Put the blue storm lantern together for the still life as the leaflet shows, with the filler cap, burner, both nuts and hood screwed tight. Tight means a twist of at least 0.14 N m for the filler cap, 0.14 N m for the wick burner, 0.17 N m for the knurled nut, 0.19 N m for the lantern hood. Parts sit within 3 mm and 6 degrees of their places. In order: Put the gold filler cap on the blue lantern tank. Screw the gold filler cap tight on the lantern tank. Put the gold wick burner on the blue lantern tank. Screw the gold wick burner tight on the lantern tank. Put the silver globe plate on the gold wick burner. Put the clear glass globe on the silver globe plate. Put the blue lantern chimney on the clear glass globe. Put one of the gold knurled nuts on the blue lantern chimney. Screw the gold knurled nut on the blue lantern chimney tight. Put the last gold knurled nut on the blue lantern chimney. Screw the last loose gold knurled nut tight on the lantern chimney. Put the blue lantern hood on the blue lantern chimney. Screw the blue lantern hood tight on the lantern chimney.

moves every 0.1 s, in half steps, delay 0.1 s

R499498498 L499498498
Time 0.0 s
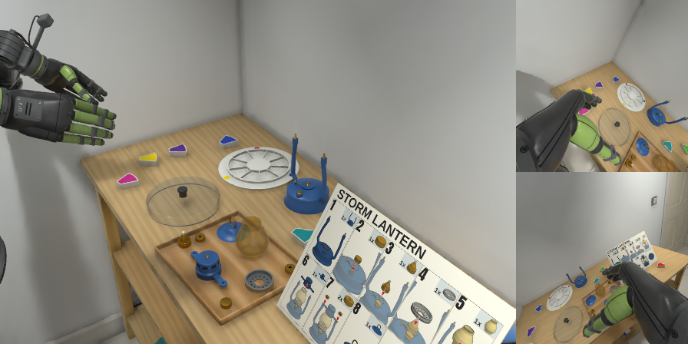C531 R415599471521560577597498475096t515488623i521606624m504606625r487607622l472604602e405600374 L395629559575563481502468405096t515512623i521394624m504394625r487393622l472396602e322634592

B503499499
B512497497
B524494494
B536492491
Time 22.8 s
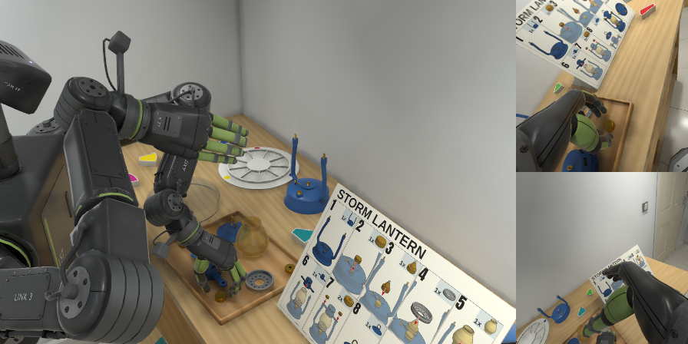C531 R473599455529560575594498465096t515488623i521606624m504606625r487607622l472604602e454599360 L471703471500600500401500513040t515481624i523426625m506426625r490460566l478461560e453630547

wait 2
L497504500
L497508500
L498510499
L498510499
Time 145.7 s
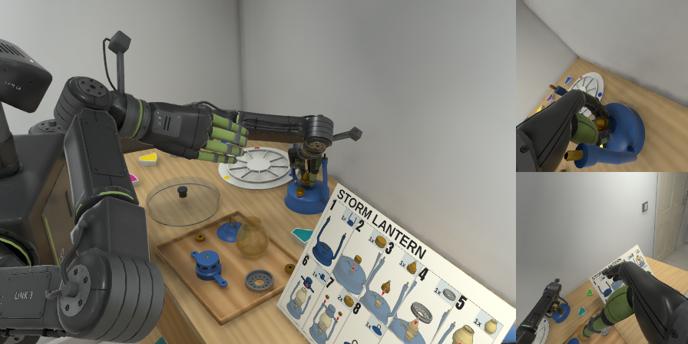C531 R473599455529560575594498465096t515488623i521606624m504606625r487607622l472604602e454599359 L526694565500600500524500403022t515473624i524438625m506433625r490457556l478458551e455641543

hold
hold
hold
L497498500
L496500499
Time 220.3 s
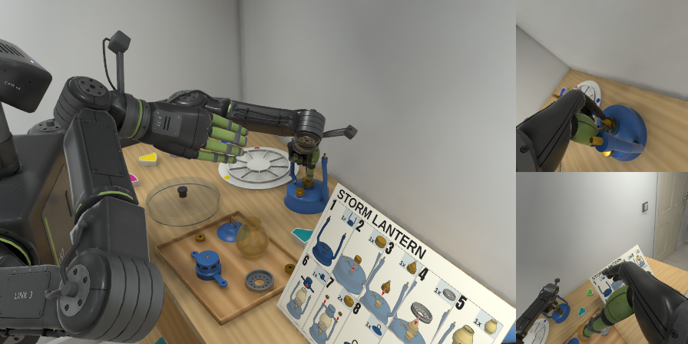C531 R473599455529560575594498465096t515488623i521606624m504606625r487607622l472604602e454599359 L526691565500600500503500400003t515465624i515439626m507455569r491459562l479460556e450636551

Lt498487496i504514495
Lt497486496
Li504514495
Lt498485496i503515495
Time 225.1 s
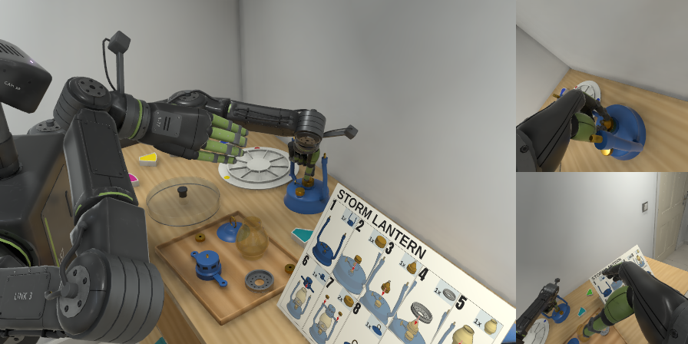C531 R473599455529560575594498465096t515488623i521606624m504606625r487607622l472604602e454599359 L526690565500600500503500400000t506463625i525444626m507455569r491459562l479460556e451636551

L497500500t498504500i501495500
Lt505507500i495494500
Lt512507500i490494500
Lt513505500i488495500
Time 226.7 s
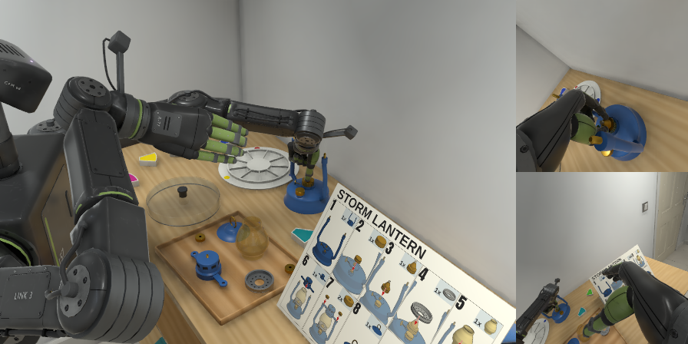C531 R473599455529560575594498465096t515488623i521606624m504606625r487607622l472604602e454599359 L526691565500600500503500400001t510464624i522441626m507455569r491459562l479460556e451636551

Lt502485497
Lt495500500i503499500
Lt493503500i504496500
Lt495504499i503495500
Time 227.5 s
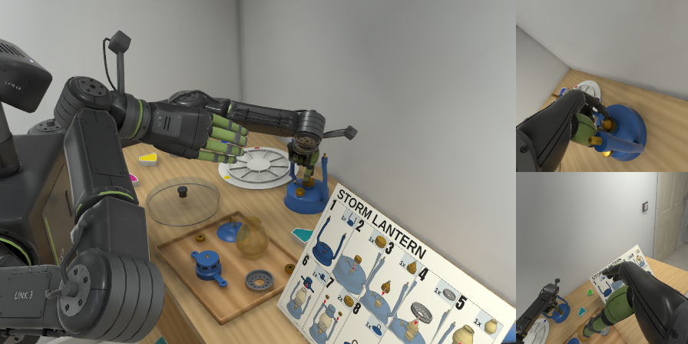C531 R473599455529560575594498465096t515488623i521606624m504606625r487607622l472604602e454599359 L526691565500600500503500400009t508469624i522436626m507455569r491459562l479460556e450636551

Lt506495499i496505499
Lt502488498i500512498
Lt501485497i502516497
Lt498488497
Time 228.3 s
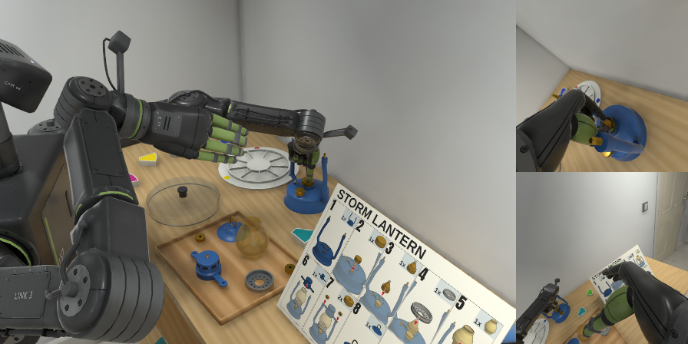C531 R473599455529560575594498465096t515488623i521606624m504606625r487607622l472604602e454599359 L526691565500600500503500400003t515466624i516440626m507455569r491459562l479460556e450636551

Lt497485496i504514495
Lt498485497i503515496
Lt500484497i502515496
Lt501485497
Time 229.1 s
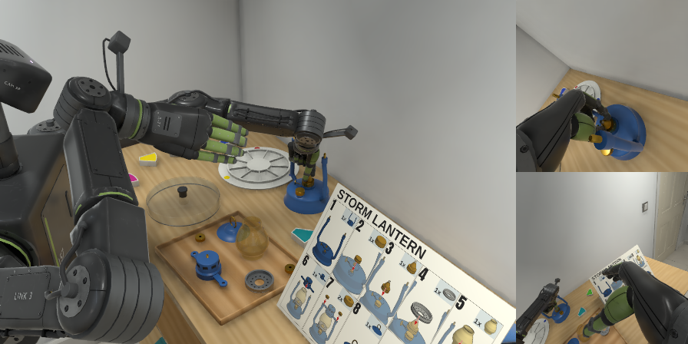C531 R473599455529560575594498465096t515488623i521606624m504606625r487607622l472604602e454599359 L526691565500600500503500400000t503463624i527443626m507455569r491459562l479460556e451636551

Lt507507500i494493500
Lt513506500i489493500
Lt513504500i489496500
Lt508499499i494502499
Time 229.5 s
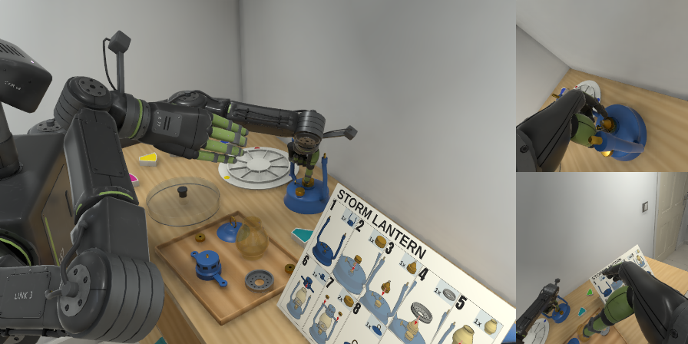C531 R473599455529560575594498465096t515488623i521606624m504606625r487607622l472604602e454599359 L526691565500600500503500400010t511470624i520435626m507455569r491459562l479460556e450636551

Lt503491498i498510498
Lt501485497i502515497
Lt497487497i502514497
hold
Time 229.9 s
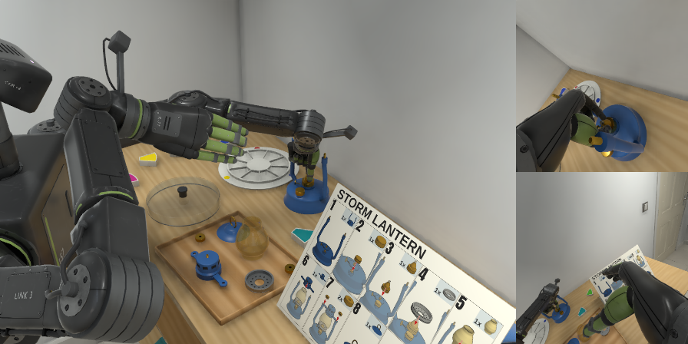C531 R473599455529560575594498465096t515488623i521606624m504606625r487607622l472604602e454599359 L526691565500600500503500400003t516465624i516439626m507455569r491459562l479460556e450636551

Lt497488497i502513496
Li503513495
Lt497487496i504514495
Lt497486496
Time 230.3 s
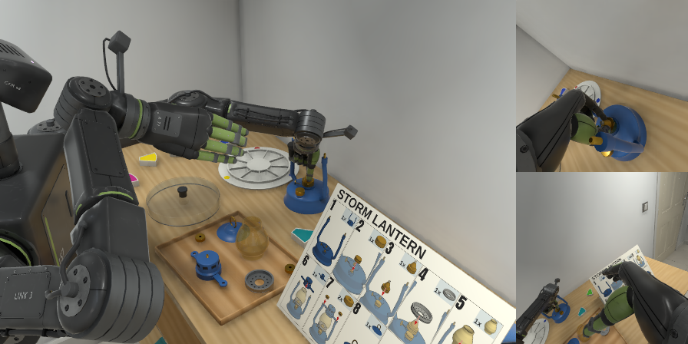C531 R473599455529560575594498465096t515488623i521606624m504606625r487607622l472604602e454599359 L526691565500600500503500400002t514465624i518440625m507455569r491459562l479460556e451636551

Lt498485497i503514496
Lt499485497
Lt500485497i500514496
Lt495498499i503500500
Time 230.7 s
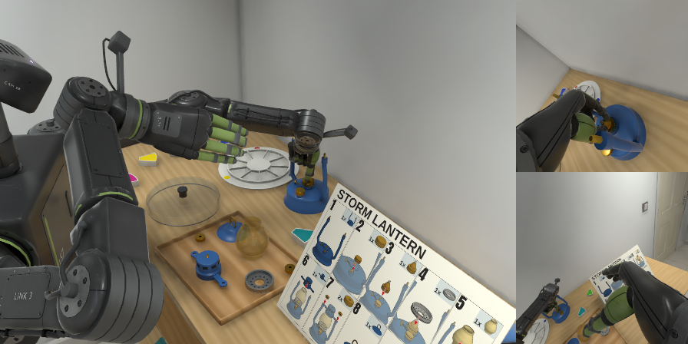C531 R473599455529560575594498465096t515488623i521606624m504606625r487607622l472604602e454599359 L526691565500600500503500400000t509462625i524444625m507455569r491459562l479460556e451636551

Lt494501499i504498500
L496502502t493503499i505496500
Lt497504500i502495500
Lt504506500i496494500
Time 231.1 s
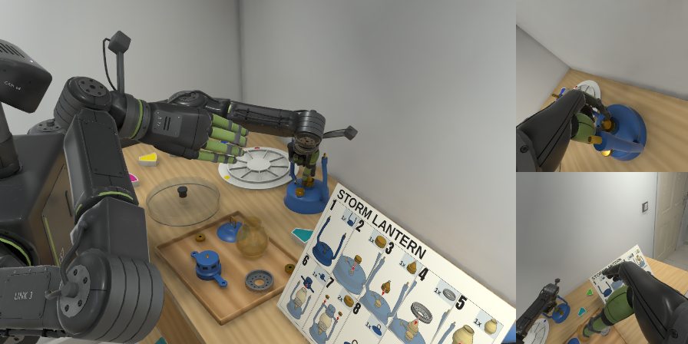C531 R473599455529560575594498465096t515488623i521606624m504606625r487607622l472604602e454599359 L526691565500600500503500400000t502464624i528442625m507455569r491459562l479460556e450636551

Lt511507500i490493500
Lt514505500i488495500
Lt510501500i492499500
Lt505494499i497507499
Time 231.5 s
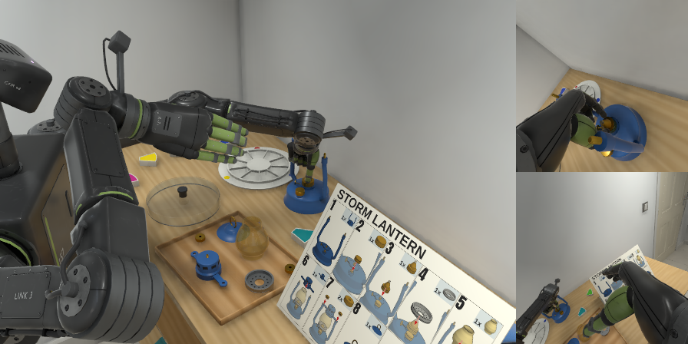C531 R473599455529560575594498465096t515488623i521606624m504606625r487607622l472604602e454599359 L526691565500600500503500400011t514470624i517434625m507455569r491459562l479460556e450636551

Lt502487498i501513498
Lt501485497i502515497
Lt497488497i502514497
Lt497488496i502513496
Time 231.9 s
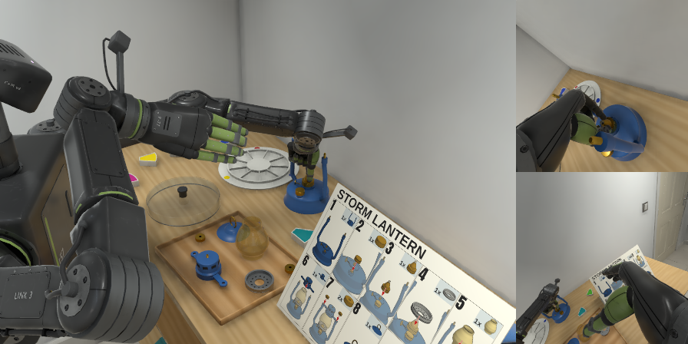C531 R473599455529560575594498465096t515488623i521606624m504606625r487607622l472604602e454599359 L526691565500600500503500400003t517465624i516439626m507455569r491459562l479460556e450636551

Lt497488496
Lt497487496i503514495
Lt497486496i504514495
Lt497485496
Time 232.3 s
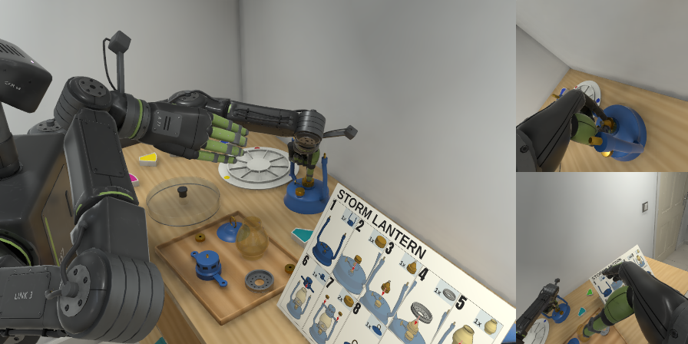C531 R473599455529560575594498465096t515488623i521606624m504606625r487607622l472604602e454599359 L526691565500600500503500400002t513465624i519440626m507455569r491459562l479460556e450636551

Lt498484497i502514496
Li501514496
hold
Lt494499500i503500500
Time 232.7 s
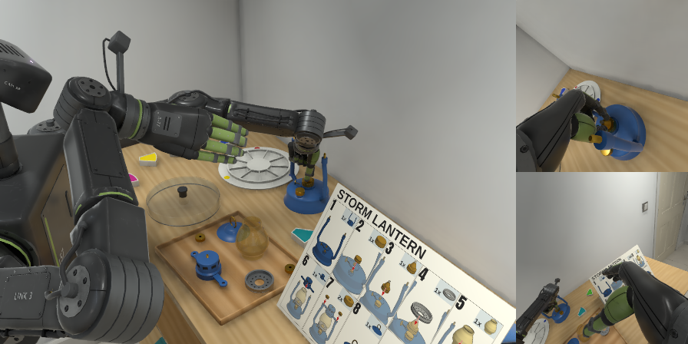C531 R473599455529560575594498465096t515488623i521606624m504606625r487607622l472604602e454599359 L526691565500600500503500400000t508462625i524444626m507455569r491459562l479460556e451636551

Lt493502499i504496500
Lt495503499i504495500
Lt501506499i499494500
Lt508508500i493493500
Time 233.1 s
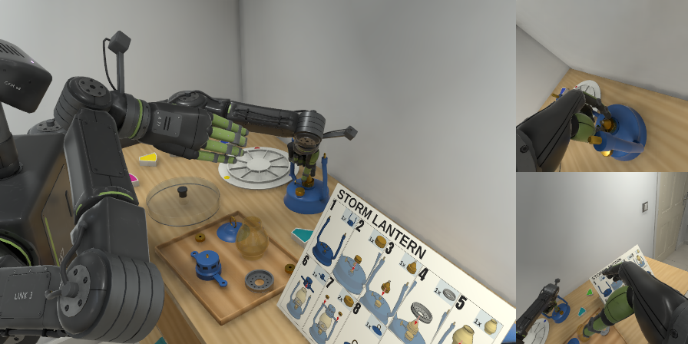C531 R473599455529560575594498465096t515488623i521606624m504606625r487607622l472604602e454599359 L526691565500600500503500400000t502464624i528441625m507455569r491459562l479460556e450636551

Lt513507500i488494500
Lt512503500i490497500
Lt507497500i495503500
Lt503489498i500511498
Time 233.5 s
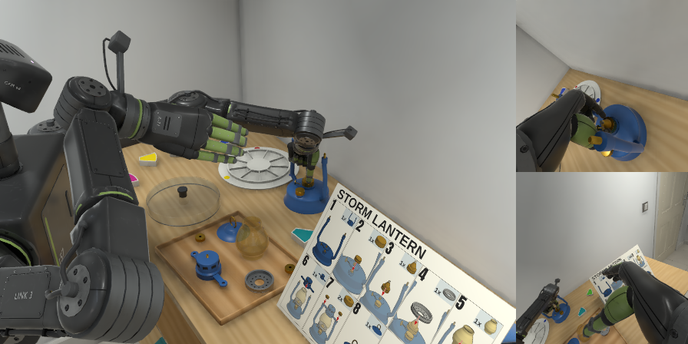C531 R473599455529560575594498465096t515488623i521606624m504606625r487607622l472604602e454599359 L526691565500600500503500400011t515471624i516435626m507455569r491459562l479460556e450636551

Lt501485497i502516497
Lt498487497
Lt497488497i501513496
Lt497488496i502513495
Lt497487496i503514495
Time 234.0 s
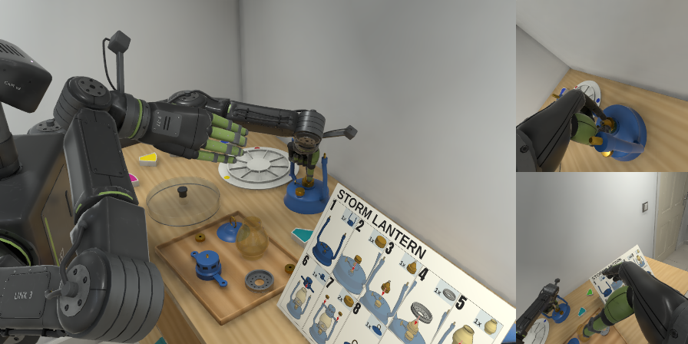C531 R473599455529560575594498465096t515488623i521606624m504606625r487607622l472604602e454599359 L526691565500600500503500400003t515465624i516440626m507455569r491459562l479460556e450636551

Lt497486496i504514495
Li504514495
Lt498485497
Lt499485497i502514496
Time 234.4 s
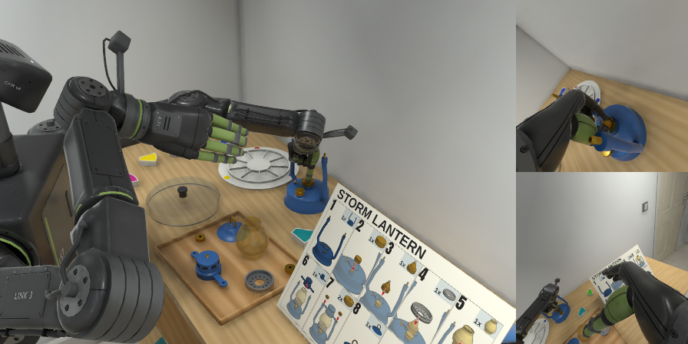C531 R473599455529560575594498465096t515488623i521606624m504606625r487607622l472604602e454599359 L526691565500600500503500400002t512465624i520440626m507455569r491459562l479460556e450636551

Lt500485497i500514496
Lt494498499i503501500
Lt493501499i504498500
Lt493502499i505496500
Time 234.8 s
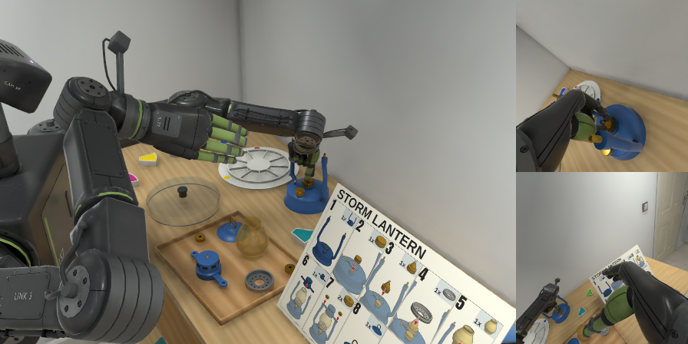C531 R473599455529560575594498465096t515488623i521606624m504606625r487607622l472604602e454599359 L526691565500600500503500400000t506463625i525444625m507455569r491459562l479460556e451636551

L497500500t498504500i502495500
Lt505507500i495493500
Lt511507500i489494500
Lt513505500i488496500
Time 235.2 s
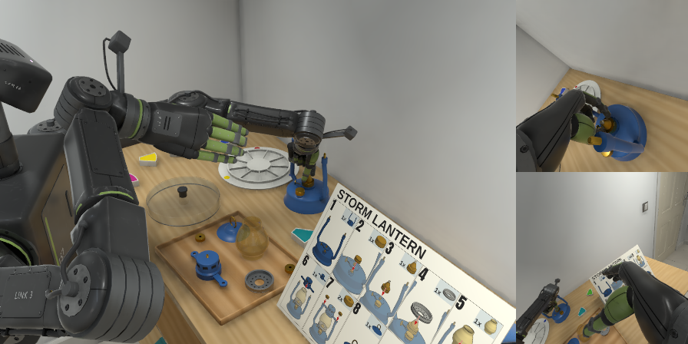C531 R473599455529560575594498465096t515488623i521606624m504606625r487607622l472604602e454599359 L526691565500600500503500400005t503466624i527439625m507455569r491459562l479460556e450637551

Lt509500500i492501500
Lt505492499i498508499
Lt502486497i502514497
Lt501485497i502515497
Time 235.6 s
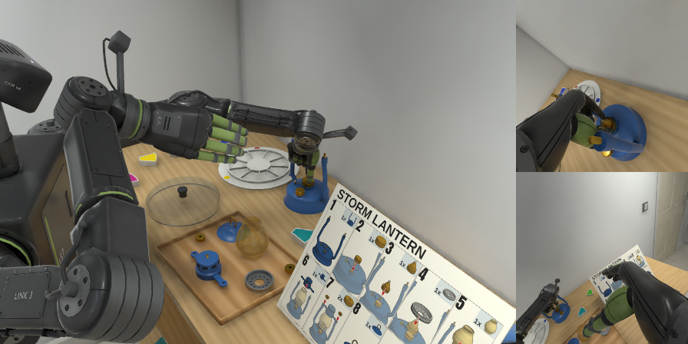C531 R473599455529560575594498465096t515488623i521606624m504606625r487607622l472604602e454599359 L526691565500600500503500400007t516468624i515437625m507455569r491459562l479460556e450636551

Lt497488496i502514496
Lt497488496
Lt497487496i503514495
Li504514495
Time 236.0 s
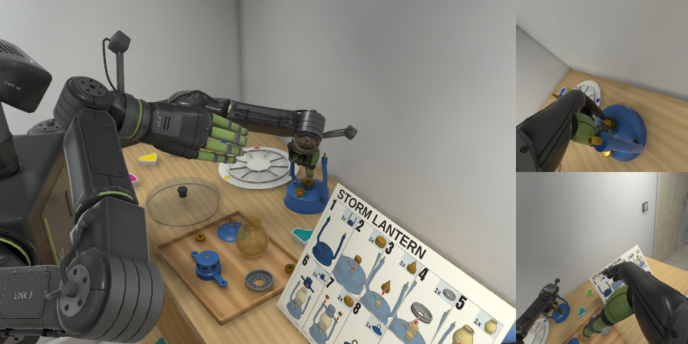C531 R473599455529560575594498465096t515488623i521606624m504606625r487607622l472604602e454599359 L526691565500600500503500400003t515466624i515439626m507455569r491459562l479460556e450636551

Lt497486496i504514495
Lt498485497i504514496
Lt499484497i503514496
Li501514496
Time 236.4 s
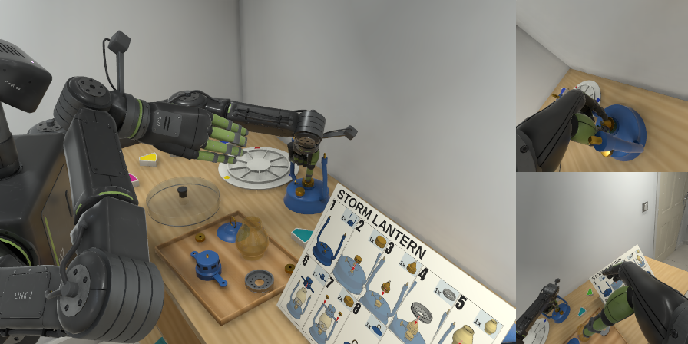C531 R473599455529560575594498465096t515488623i521606624m504606625r487607622l472604602e454599359 L526691565500600500503500400002t511465624i521441626m507455569r491459562l479460556e451636551

Li499514495
Lt494500499i503498500
Lt493502499i505496500
Lt494504500i503494501
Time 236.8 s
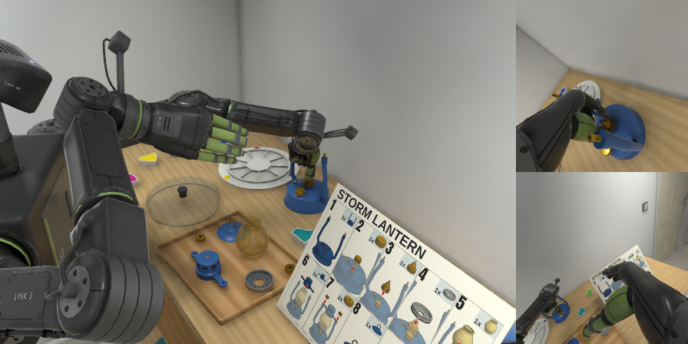C531 R473599455529560575594498465096t515488623i521606624m504606625r487607622l472604602e454599359 L526691564500600500503500400000t507462625i525446625m507455569r491459562l479460556e451636551

Lt501506500i498493500
Lt509507500i491493500
Lt514506500i488494500
Lt511503500i491498500
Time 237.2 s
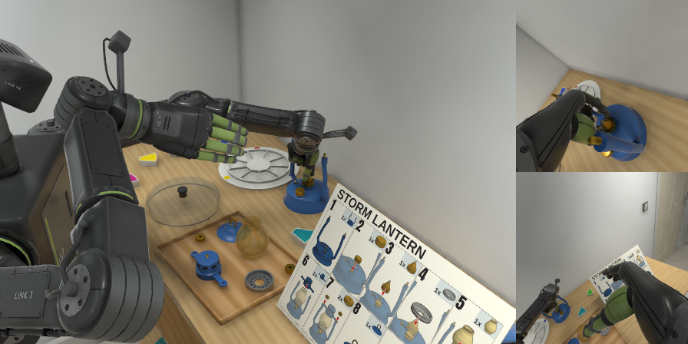C531 R473599455529560575594498465096t515488623i521606624m504606625r487607622l472604602e454599359 L526691565500600500503500400008t508469624i522436625m507455569r491459562l479460556e450637551

Lt506496499i496505499
Lt502488498i500512498
Lt501484497i502515497
Lt498488497i502514497
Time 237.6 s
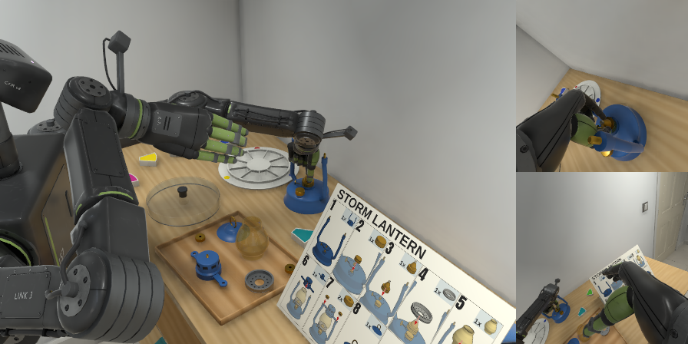C531 R473599455529560575594498465096t515488623i521606624m504606625r487607622l472604602e454599359 L526691565500600500503500400005t516467624i516438625m507455569r491459562l479460556e450636551

Lt497488496i502513496
Lt497488496i502513495
Lt497487496i503514495
Lt497486496i504514495
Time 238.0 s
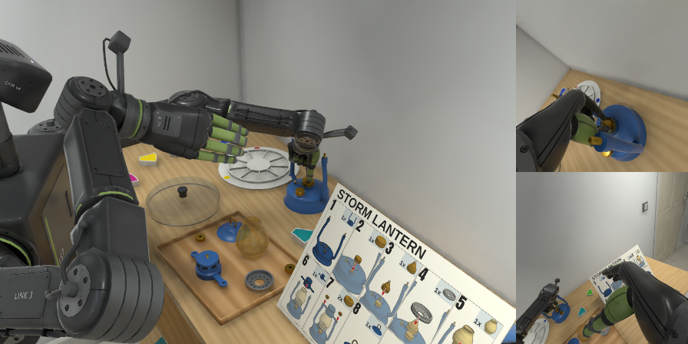C531 R473599455529560575594498465096t515488623i521606624m504606625r487607622l472604602e454599359 L526691565500600500503500400003t515465624i516440625m507455569r491459562l479460556e450636551

Li504514496
Lt498485497i503514496
Lt499485497i501514496
Lt500485497i500514496
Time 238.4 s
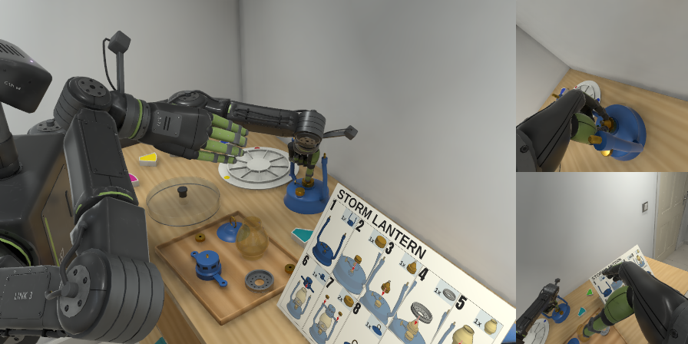C531 R473599455529560575594498465096t515488623i521606624m504606625r487607622l472604602e454599359 L526691565500600500503500400000t510463625i523443626m507455569r491459562l479460556e451636551

Lt494499499i503500500
Lt493502499i505497500
Lt493503499i504495500
Lt499505500i500494500
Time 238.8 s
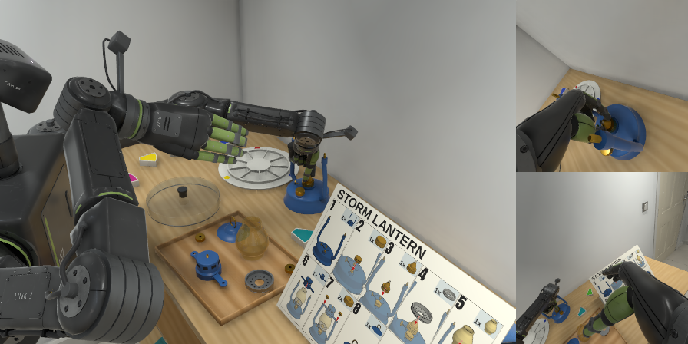C531 R473599455529560575594498465096t515488623i521606624m504606625r487607622l472604602e454599359 L526691565500600500503500400000t503463624i527443625m507455569r491459562l479460556e451636551

Lt507507500i494493500
Lt512506500i488494500
Lt513504500i489496500
Lt508498500i494502500
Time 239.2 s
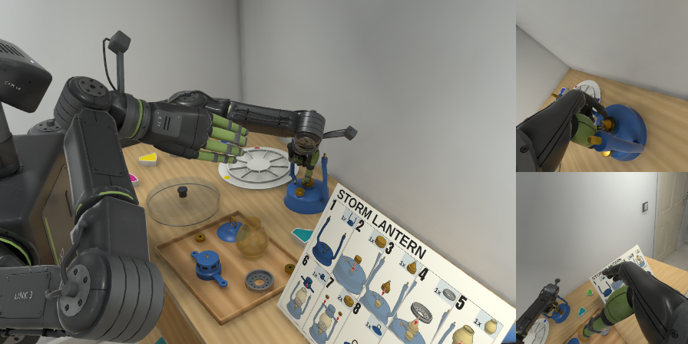C531 R473599455529560575594498465096t515488623i521606624m504606625r487607622l472604602e454599359 L526691565500600500503500400010t513470624i517435625m507455569r491459562l479460556e450637551

Lt504491499i499509499
Lt501485497i502515497
Lt497487496i502515496
hold
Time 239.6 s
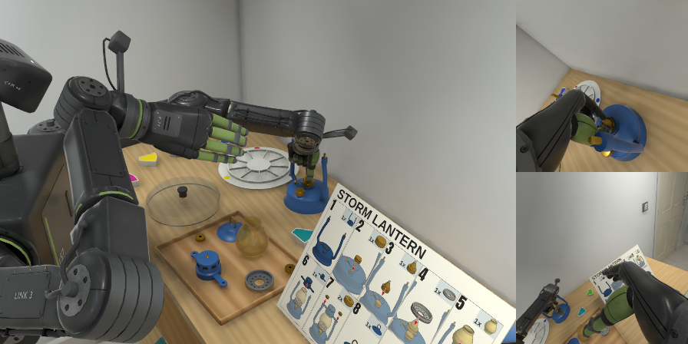C531 R473599455529560575594498465096t515488623i521606624m504606625r487607622l472604602e454599359 L526691565500600500503500400003t517465624i516439626m507455569r491459562l479460556e450636551

Lt497488497i502513496
Lt497487496i503514495
Li504514495
Lt497486496
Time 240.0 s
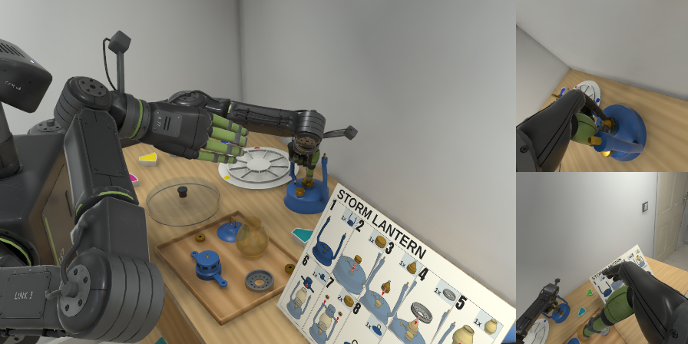C531 R473599455529560575594498465096t515488623i521606624m504606625r487607622l472604602e454599359 L526691565500600500503500400003t514465624i517440626m507455569r491459562l479460556e450636551

Lt498485497i503514496
Li502514496
Lt500485497i501514496
Lt495498499i503501500
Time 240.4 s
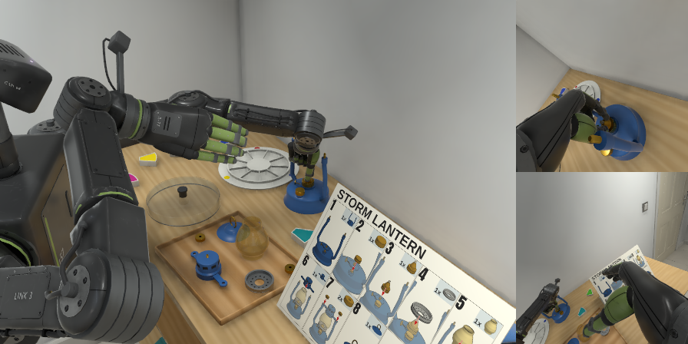C531 R473599455529560575594498465096t515488623i521606624m504606625r487607622l472604602e454599359 L526691565500600500503500400000t509463625i524444625m507455569r491459562l479460556e451636551

Lt493501499i503497500
Lt492502500i504495501
L496500502t496504500i502495501
Lt504506500i497494500
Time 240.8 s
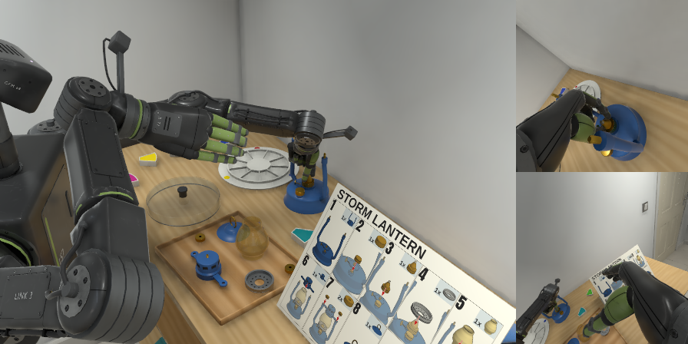C531 R473599455529560575594498465096t515488623i521606624m504606625r487607622l472604602e454599359 L526691565500600500503500400000t501464624i528442626m507455569r491459562l479460556e450636551

Lt511507500i490493500
Lt514505500i488495500
Lt510501500i491499500
Lt505494499i497507499
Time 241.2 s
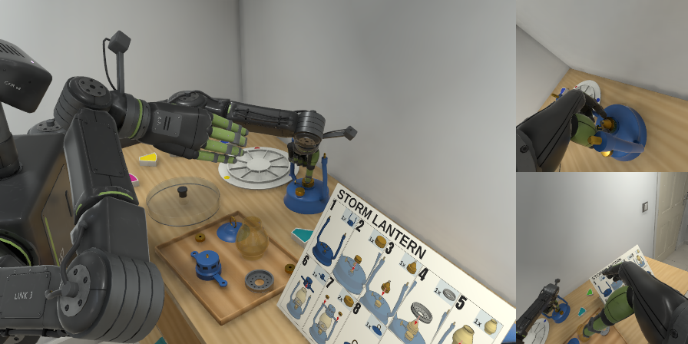C531 R473599455529560575594498465096t515488623i521606624m504606625r487607622l472604602e454599359 L526691565500600500503500400011t514470625i517435626m507455569r491459562l479460556e450637551

Lt502487497i501513497
Lt501485496i502515496
Lt497488496i502514496
Lt497488496
Li503514496
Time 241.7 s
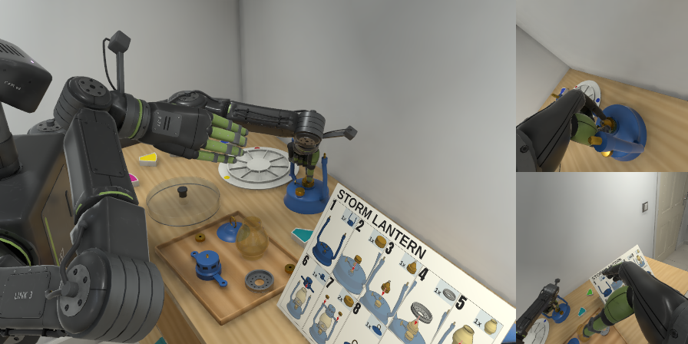C531 R473599455529560575594498465096t515488623i521606624m504606625r487607622l472604602e454599359 L526691565500600500503500400003t515466624i515439626m507455569r491459562l479460556e450636551

Lt497487496i504514495
Lt497486496i504514495
Lt498485497i504514496
Lt498484497i502514496
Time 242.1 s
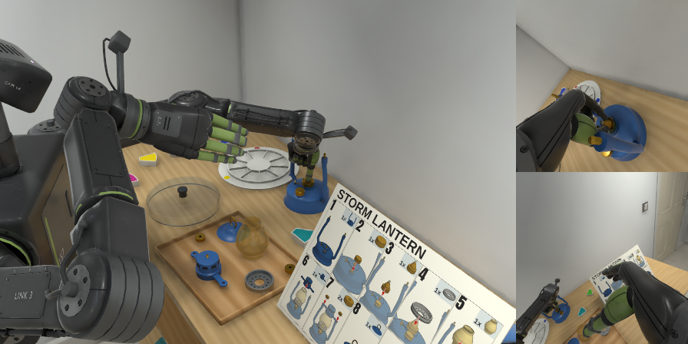C531 R473599455529560575594498465096t515488623i521606624m504606625r487607622l472604602e454599359 L526691565500600500503500400002t512465624i520441626m507455569r491459562l479460556e450636551

Li501514496
hold
Lt494499500i504500500
Lt493502500i506497500
